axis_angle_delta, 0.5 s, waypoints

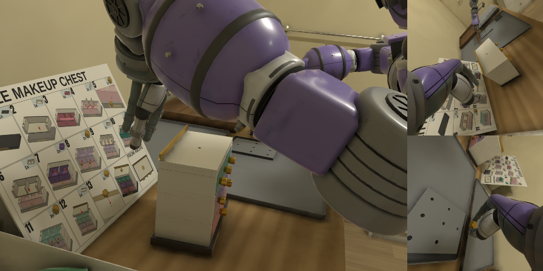R 482 -344 73, 47 -17 -86, 34 94 0, 8, tips 15 31 124, 16 64 125, 7 45 63, -10 43 56. L 516 297 229, 20 4 -98, -17 99 0, 24, tips 15 -27 124, 21 -66 126, 4 -66 126, -13 -66 121. Base. Camera 280 816 426, 25 -92 -32, -95 -29 9

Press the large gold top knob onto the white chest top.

right position: -1.0 17.7 8.5; gripper: 0.0; thumb: 0.2 1.3 -0.4; index: 0.1 -1.2 -0.3; middle: 0.0 0.0 0.0; ring: 0.0 0.0 0.0
left gripper: 2.4; thumb: 0.0 0.0 0.0; index: 0.0 0.0 0.0; middle: 0.0 0.0 0.0; ring: 0.0 0.0 0.0
base: 0.0 0.0 0.0
